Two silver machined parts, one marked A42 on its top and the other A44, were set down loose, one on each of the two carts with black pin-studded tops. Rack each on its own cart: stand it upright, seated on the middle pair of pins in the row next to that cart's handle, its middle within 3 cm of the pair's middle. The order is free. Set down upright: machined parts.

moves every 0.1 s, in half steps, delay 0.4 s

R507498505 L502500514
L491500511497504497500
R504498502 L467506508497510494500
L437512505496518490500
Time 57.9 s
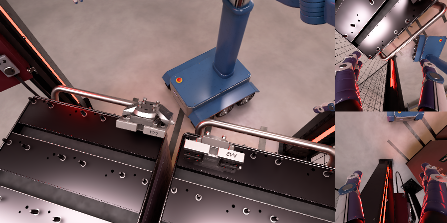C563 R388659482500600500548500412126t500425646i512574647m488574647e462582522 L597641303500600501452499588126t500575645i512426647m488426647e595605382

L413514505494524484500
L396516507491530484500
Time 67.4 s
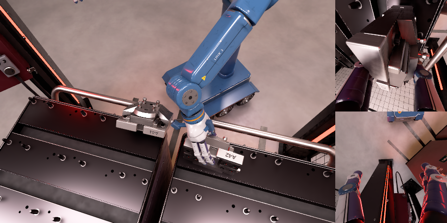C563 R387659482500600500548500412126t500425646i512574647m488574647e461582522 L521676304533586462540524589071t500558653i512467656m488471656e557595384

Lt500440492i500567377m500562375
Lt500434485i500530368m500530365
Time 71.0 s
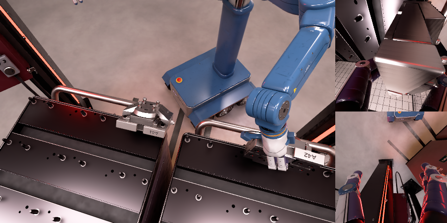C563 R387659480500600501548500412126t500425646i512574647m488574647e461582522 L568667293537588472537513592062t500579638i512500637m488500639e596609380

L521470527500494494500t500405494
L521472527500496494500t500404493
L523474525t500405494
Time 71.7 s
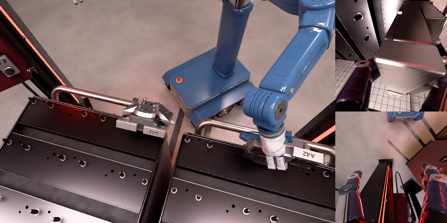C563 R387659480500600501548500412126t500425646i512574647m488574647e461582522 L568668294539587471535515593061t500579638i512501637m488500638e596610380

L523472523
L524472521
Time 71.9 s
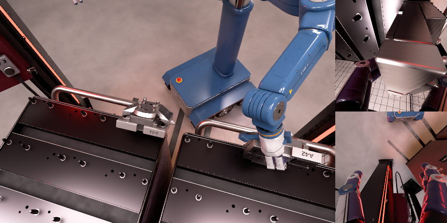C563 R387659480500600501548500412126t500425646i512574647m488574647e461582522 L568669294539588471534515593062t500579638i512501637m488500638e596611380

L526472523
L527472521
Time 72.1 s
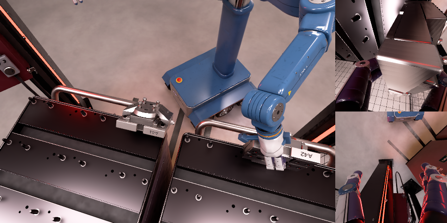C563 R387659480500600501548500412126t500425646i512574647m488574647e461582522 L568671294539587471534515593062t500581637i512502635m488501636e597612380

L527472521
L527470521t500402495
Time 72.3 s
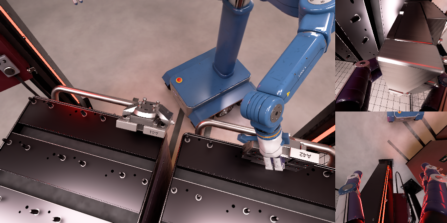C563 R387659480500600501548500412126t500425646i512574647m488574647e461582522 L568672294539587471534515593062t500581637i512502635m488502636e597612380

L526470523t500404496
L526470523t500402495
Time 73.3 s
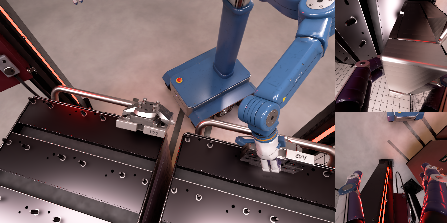C563 R387659480500600501548500412126t500425646i512574647m488574647e461582522 L568678294539587471534516593062t500581636i512503634m488502635e597614379

Lt500399491
hold
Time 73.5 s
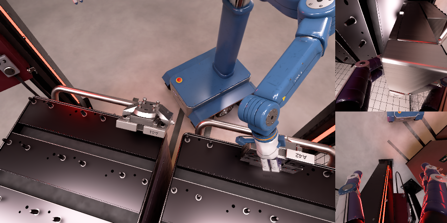C563 R388659481500600500548500412126t500425646i512574647m488574647e461582522 L568678295539587471534516593061t500581636i512502633m488502635e597614379

Lt500399490
Lt500422506i500517394m500514389
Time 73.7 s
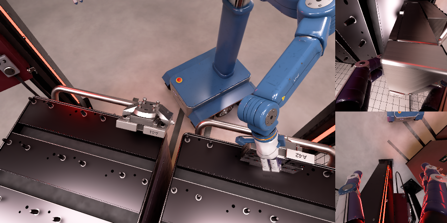C563 R387659481500600500548500412126t500425646i512574647m488574647e461582522 L568678295540587471534516593061t500581636i512502633m488502635e596614379

Lt500434512i500526411m500527405
Lt500462515i500539456m500541449
L526482520t500484513i500509502m500516496
Lt500490511i500450520m500460519
L529488517t500491508i500425510m500435512
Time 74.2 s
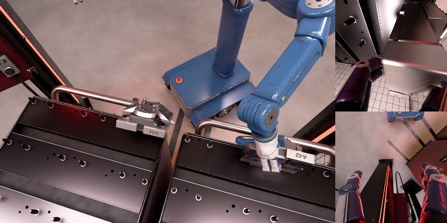C563 R387659481500600500548500412126t500425646i512574647m488574647e461582522 L568678294540587471534516593062t500582635i512503633m488502634e596614379

Lt500491506i500431503m500437505
Lt500493504i500461494m500461497
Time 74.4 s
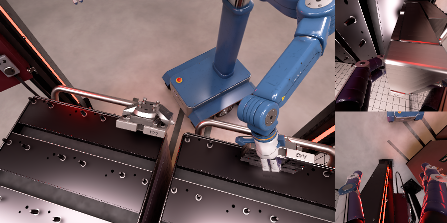C563 R387659481500600500548500412126t500425646i512574647m488574647e461582522 L568678294540587471534516593065t500585634i512503632m488503634e596614379

Li500486495m500477494
Lt500492504i500495498
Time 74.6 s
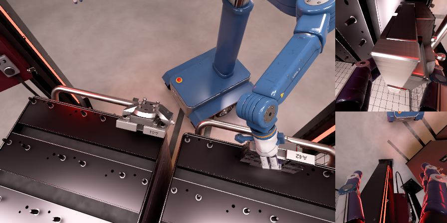C563 R387659482500600500548500412126t500425646i512574647m488574647e461582522 L568676296541586470535515593079t500580642i512482649m488486648e596614379

Lt500494503
L513490518t500495503i500499500
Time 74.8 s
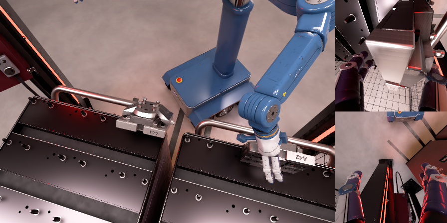C563 R387659482500600500548500412126t500425646i512574647m488574647e461582522 L569675295541586471535515593124t500580643i512434650m488442651e596613379

L506472527t500495502
L494450538t500495502
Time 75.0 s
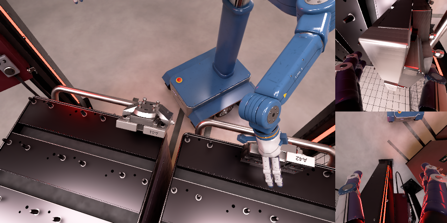C563 R387659482500600500548500412126t500425646i512574647m488574647e461582522 L569675295541587472535514593126t500577644i512428647m488431648e596613379

L483432544
L462428545507496507500
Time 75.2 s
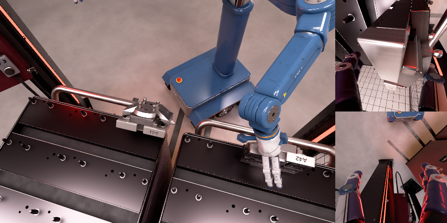C563 R387659482500600500548500412126t500425646i512574647m488574647e461582522 L569675296541587472535514593126t500576645i512426646m488427647e596613379

L438432545513490518500t500501499
L417440542518486527500t500504498
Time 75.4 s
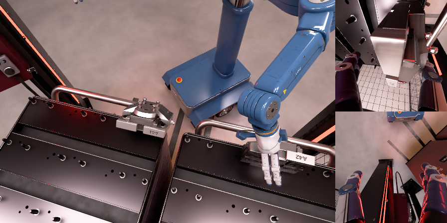C563 R387659481500600500548500412126t500425646i512574647m488574647e461582522 L567672297541587472535514593126t500575646i512426647m488426647e597613380

L400452541521484532500
L392472541524484535500
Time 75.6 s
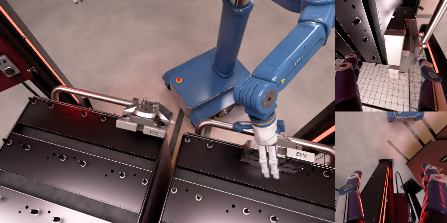C563 R387659481500600500548500412126t500425646i512574647m488574647e461582522 L563664301540587472535514593126t500571647i512426647m488426647e597609381

L387490542523482538500
L387506542523482538500
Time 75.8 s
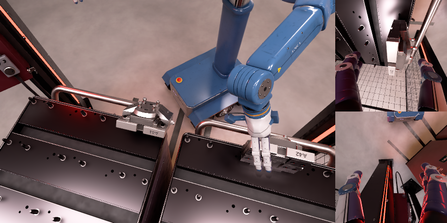C563 R387659481500600500548500412126t500425646i512574647m488574647e461582522 L555657305535591478530511595126t500572647i512426647m488426646e592601382

L389516543525482540500
L390526542525480540500
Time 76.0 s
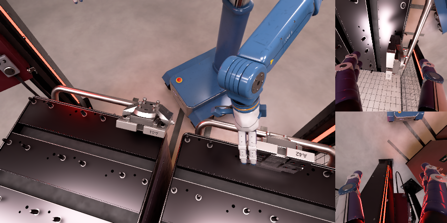C563 R387659481500600500548500412126t500425646i512574647m488574647e461582522 L543652309526596487523507597126t500574646i512426647m488426646e582593384

L393534542523480538500
L396542540522482537500
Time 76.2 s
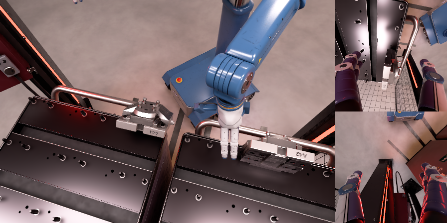C563 R387659481500600500548500412126t500425646i512574647m488574647e461582522 L530652313514599497516501599126t500575646i512426647m488426646e573591385

L401548540522482537500
L407554537521482535500
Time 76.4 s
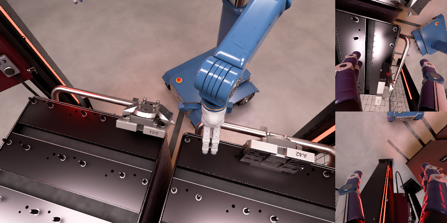C563 R387659481500600500548500412126t500425646i512574647m488574647e461582522 L517654317501600506510494599126t500575646i512426647m488426646e565591385

L420554534518484532500
L442546528514486525500
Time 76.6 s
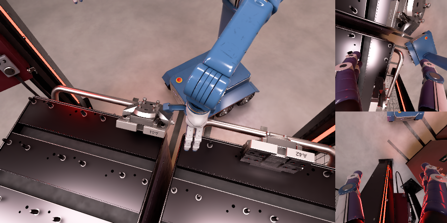C563 R387659481500600500548500412126t500425646i512574647m488574647e461582522 L504658321488598514505486599126t500575646i512426647m488426646e559593384

L462534521510490518500
L485518513505494512500
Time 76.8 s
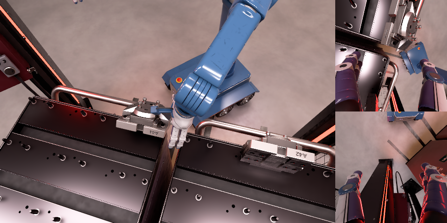C563 R387659481500600500548500412126t500425646i512574647m488574647e461582522 L492663324475594521502479598126t500575646i512426647m488426646e554596383

L501506510
hold
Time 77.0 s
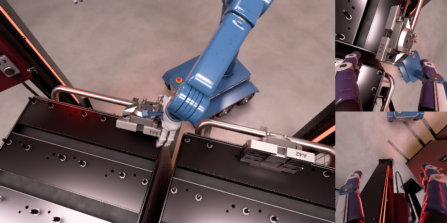C563 R387659481500600500548500412126t500425646i512574647m488574647e461582522 L484667327467591525500474597126t500575646i512426647m488426646e551600382

L512498508500496500500
hold
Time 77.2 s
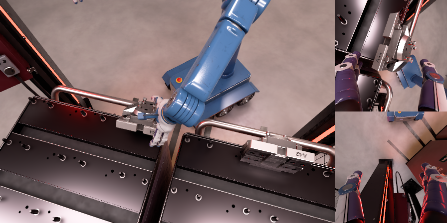C563 R387659481500600500548500412126t500425646i512574647m488574647e461582522 L478672329460587528499469595126t500575646i512426647m488426646e548602382

hold
L505510509503498500500
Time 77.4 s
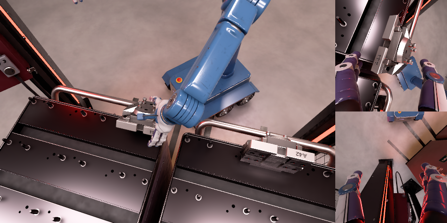C563 R387659481500600500548500412126t500425646i512574647m488574647e461582522 L477672329459587528499469595126t500575646i512426647m488426646e548603382

L496526517504500502500
L489542521506500500500
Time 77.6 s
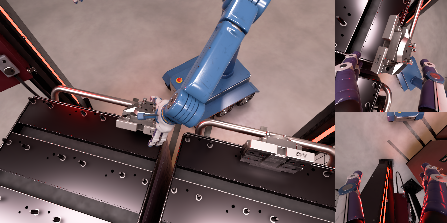C563 R387659481500600500548500412126t500425646i512574647m488574647e461582522 L477672329458587527498469595126t500575646i512426647m488426646e548603382

L486548523506500500500
L486544523506500500500
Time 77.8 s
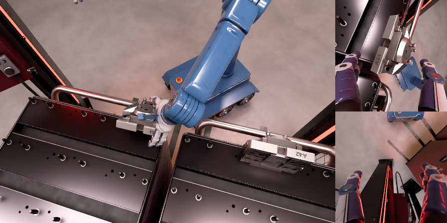C563 R387659481500600500548500412126t500425646i512574647m488574647e461582522 L477672329458587528498469595126t500575646i512426647m488426646e549602382

L489540523
L495532521503500500500
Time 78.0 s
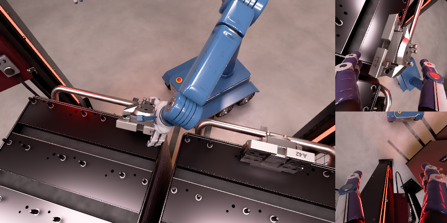C563 R387659481500600500548500412126t500425646i512574647m488574647e461582522 L476675330458586529499467594126t500575646i512426647m488426646e547604382

L499528520504500502500
L502518517
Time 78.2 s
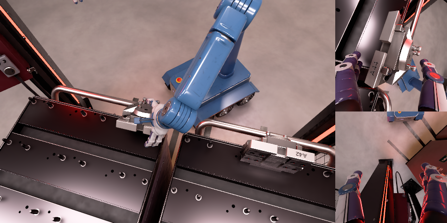C563 R387659481500600500548500412126t500425646i512574647m488574647e461582522 L473682332458585532499464593126t500575646i512426647m488426646e544608382

L506504513500498500500
hold
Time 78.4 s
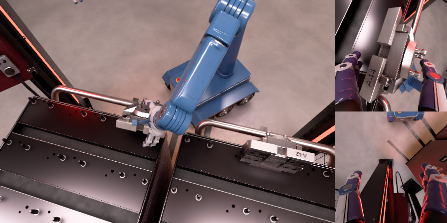C563 R387659481500600500548500412126t500425646i512574647m488574647e461582522 L470686333459585534500463593126t500575646i512426647m488426646e541611382

hold
hold
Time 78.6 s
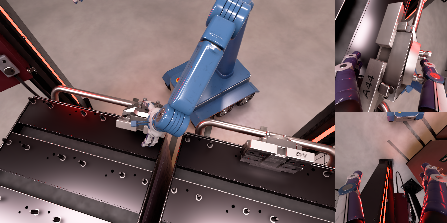C563 R387659481500600500548500412126t500425646i512574647m488574647e461582522 L469690334458584535501461592126t500575646i512426647m488426646e539614382

hold
Lt500495500i500505500m500505500
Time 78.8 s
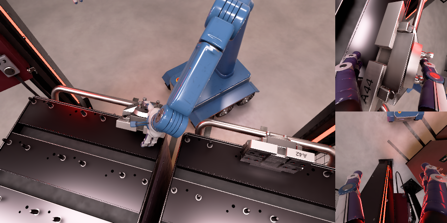C563 R387659481500600500548500412126t500425646i512574647m488574647e461582522 L469690335458584535501461592126t500575646i512426647m488426646e538615382

hold
Li500504500m500505500
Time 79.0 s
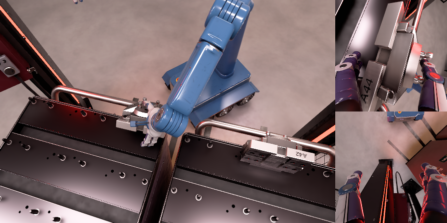C563 R387659481500600500548500412126t500425646i512574647m488574647e461582522 L469690335458584535501462592126t500575646i512426647m488426646e538615382

Lt500497500i500504500m500505500
Lt500497500i500504500m500505500
Lt500497500i500504500m500505500
Lt500497500i500504500m500504500
Lt500502500i500504500m500504500
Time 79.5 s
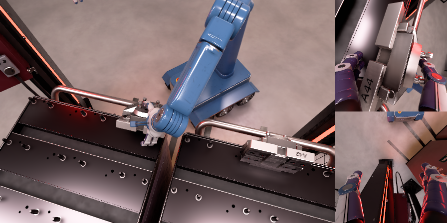C563 R387659481500600500548500412126t500425646i512574647m488574647e461582522 L469690335458584535501462592120t500569646i512432647m488433647e538615382

Lt500502500i500504500m500504500
Li500504500m500504500
Li500504500m500504500
Li500504500m500504500
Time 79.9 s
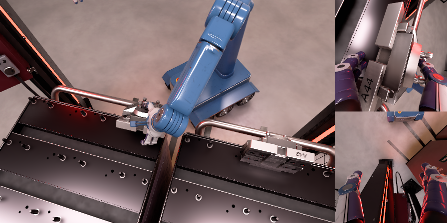C563 R387659481500600500548500412126t500425646i512574647m488574647e461582522 L469690335458584535501462592112t500567646i512437647m488438647e538615382

Li500504500m500504500
Li500504500m500505500
Li500504500m500505500
Li500504500m500505500
Li500504500m500505500
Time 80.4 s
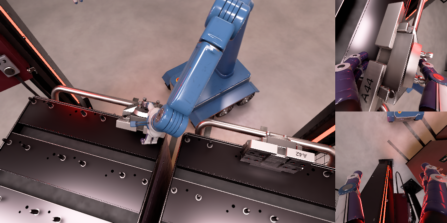C563 R387659481500600500548500412126t500425646i512574647m488574647e461582522 L469690335458584535501462592108t500569646i512443647m488444647e538615382

Li500504500m500505500
Li500504500m500505500
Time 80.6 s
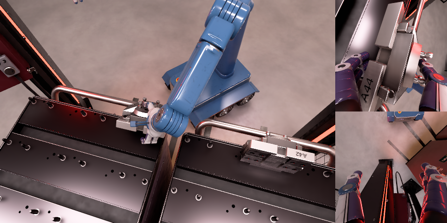C563 R387659481500600500548500412126t500425646i512574647m488574647e461582522 L469690335458584535501462592107t500569646i512444647m488446647e538615382

Li500504500m500505500
Li500504500m500505500
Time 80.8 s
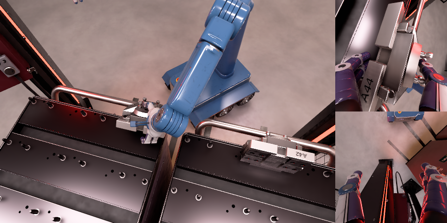C563 R387659481500600500548500412126t500425646i512574647m488574647e461582522 L469690334458584535501462592103t500569646i512447647m488449647e538615382

Li500504500m500505500
Li500504500m500505500
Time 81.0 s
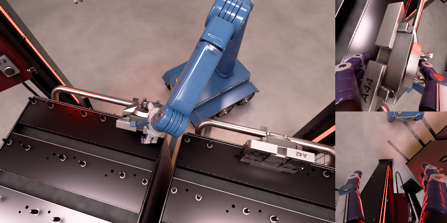C563 R387659481500600500548500412126t500425646i512574647m488574647e461582522 L469690335458584535501462592101t500569646i512450647m488452647e538615382

Li500505500m500505500
Li500505500m500499500
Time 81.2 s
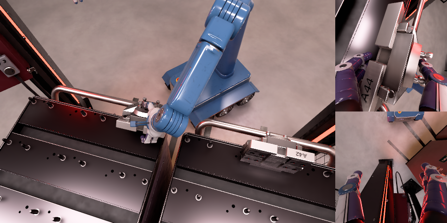C563 R387659481500600500548500412126t500425646i512574647m488574647e461582522 L469690335458584535501462592098t500569646i512452647m488455647e538615382

Li500505500
Li500505500m500498500
